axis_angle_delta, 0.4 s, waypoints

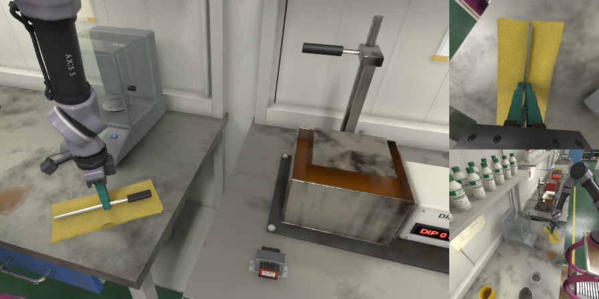R 600 -236 23, 2 5 -100, 79 61 4, 6. Camera 219 -650 556, 76 22 -61, 28 -96 0

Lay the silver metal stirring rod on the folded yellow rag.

position: -0.1 0.0 -0.6; rotation: -0.84 -0.25 -0.48 0.2; gripper: 0.0
